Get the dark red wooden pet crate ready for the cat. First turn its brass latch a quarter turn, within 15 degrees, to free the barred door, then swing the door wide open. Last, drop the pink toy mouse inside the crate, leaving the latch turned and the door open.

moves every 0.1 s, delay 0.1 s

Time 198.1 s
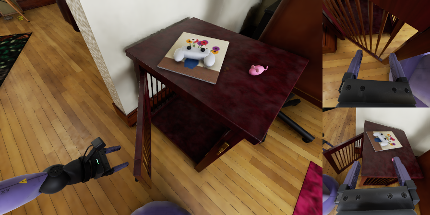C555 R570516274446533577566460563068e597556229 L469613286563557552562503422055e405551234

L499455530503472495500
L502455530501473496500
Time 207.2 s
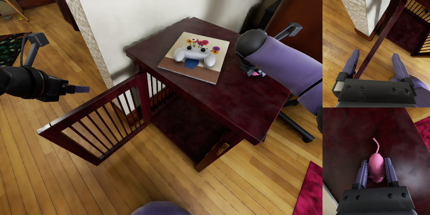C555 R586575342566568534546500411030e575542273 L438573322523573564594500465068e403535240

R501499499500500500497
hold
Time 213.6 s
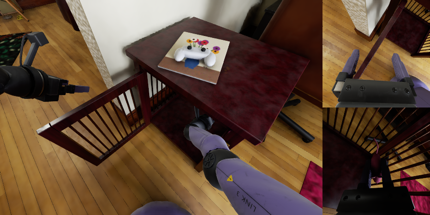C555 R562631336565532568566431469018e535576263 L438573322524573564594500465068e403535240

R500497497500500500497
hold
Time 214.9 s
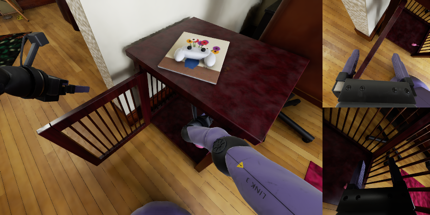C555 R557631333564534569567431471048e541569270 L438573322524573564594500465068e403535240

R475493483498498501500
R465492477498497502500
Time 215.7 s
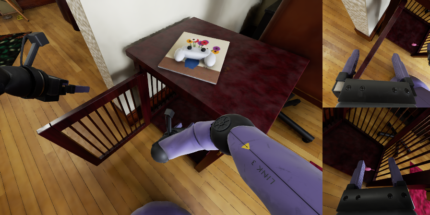C555 R524620313555542572580448470048e537559277 L438573322524573564594500465068e403535240

R474482483501503515500
R490493493
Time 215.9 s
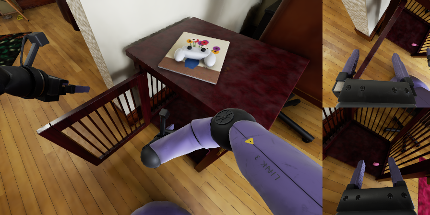C555 R518616309551548571585458467048e537557278 L438573322524573564594500465068e404535240

hold
hold
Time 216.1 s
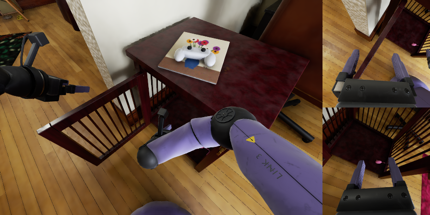C555 R517616309551549571585459467048e537557278 L438573322524573564594500465068e403535240

hold
hold
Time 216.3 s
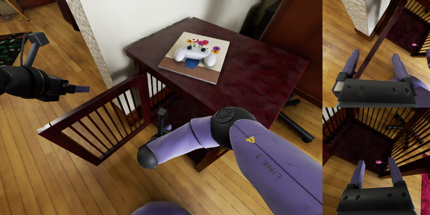C555 R517616309551549571585459467048e537557278 L438573322524573564594500465068e403535240

hold
hold
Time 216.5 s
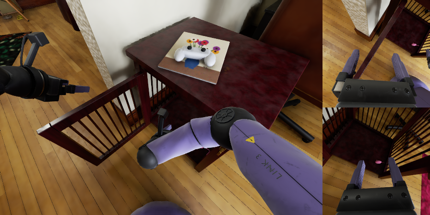C555 R517616309551549571585459467048e537557278 L438573322524573564594500465068e403535240

hold
hold
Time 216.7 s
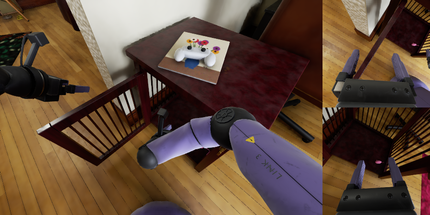C555 R517616309551549571585459467048e537557278 L438573322524573564594500465068e403535240

hold
hold
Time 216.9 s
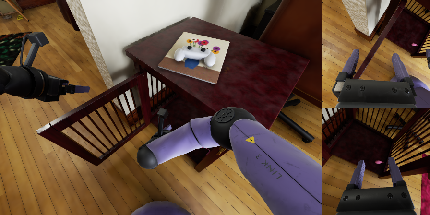C555 R517616309551549571585459467048e537557278 L438573322524573564594500465068e403535240

done
